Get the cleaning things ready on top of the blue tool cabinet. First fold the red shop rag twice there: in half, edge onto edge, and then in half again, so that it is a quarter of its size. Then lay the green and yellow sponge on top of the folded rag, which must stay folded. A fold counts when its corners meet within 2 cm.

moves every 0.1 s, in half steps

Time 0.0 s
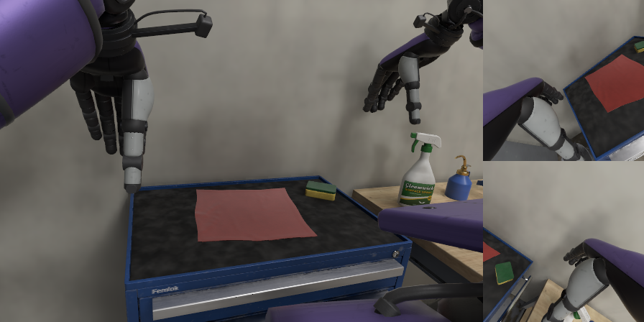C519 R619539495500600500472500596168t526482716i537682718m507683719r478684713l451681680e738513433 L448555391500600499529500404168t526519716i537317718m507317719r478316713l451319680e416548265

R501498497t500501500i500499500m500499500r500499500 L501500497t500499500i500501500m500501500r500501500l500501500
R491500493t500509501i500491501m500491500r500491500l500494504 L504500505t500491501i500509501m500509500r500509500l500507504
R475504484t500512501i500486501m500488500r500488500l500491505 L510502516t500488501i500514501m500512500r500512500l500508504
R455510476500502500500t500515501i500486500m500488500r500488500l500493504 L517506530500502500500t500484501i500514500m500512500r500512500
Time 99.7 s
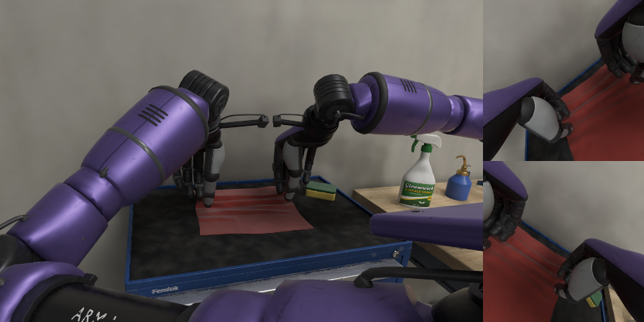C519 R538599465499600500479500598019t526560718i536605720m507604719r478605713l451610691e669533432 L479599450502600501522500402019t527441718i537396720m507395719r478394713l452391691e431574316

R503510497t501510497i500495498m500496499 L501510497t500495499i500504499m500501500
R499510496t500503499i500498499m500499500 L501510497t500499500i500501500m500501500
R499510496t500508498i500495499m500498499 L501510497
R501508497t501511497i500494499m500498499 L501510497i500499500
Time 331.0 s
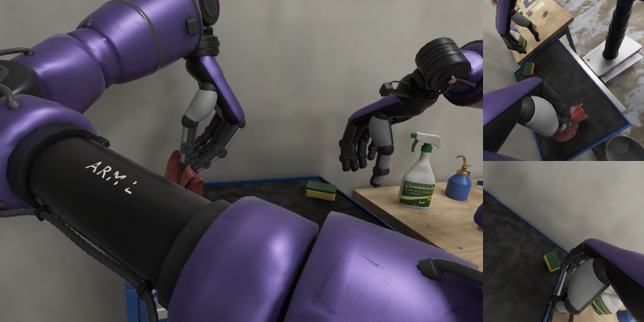C519 R589577456500600500471500596090t526524718i537640719m507640719r478641713l452645691e718522437 L471564421455588485416453473000t526429717i537405720m507411719r478412712l451408691e433523324

L417484471e487486471
L402492464
L395494468
L398502467
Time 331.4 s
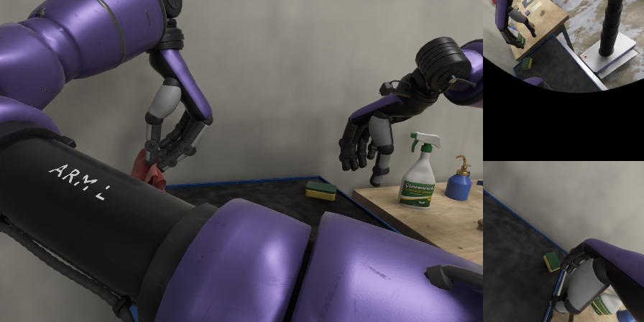C519 R588576456500600501471499596090t526524718i537640719m507640719r478641713l452645691e719522437 L451562415456589487415454473000t526429717i537405720m507411719r478412712l451408691e428522313

L403508467e492510484
L415516471
L429528475
L453546481
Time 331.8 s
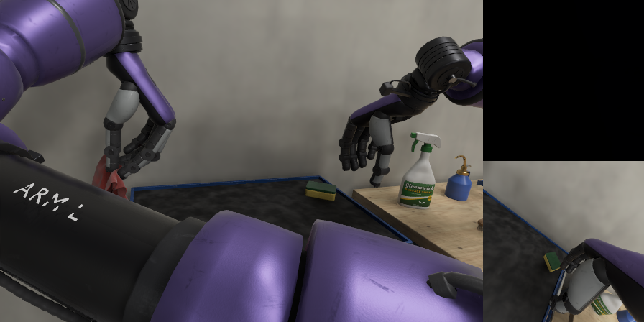C519 R588576455500600501471499596090t526524718i537640719m507640719r478641713l452645691e719521437 L434565410457589487415455473000t526429717i537405720m507411719r478412712l451408691e424525305

L470556488
L487562494
L504564499
L518562504e506524523
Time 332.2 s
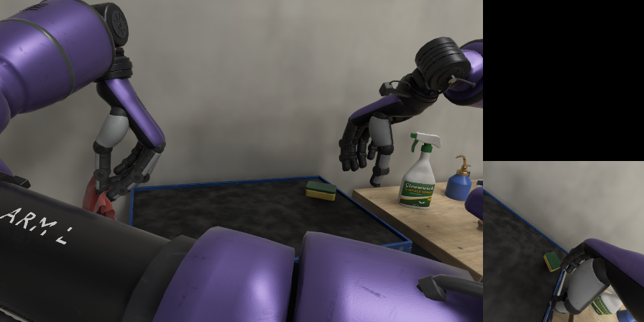C519 R588576456500600500471500596090t526524718i537640719m507640719r478641713l452645691e719521437 L428579408456588486416453473000t526429717i537405720m507411719r478412712l451408691e422531301

L531558508e506518523
L544546510502500499500
L555534512
L566522517
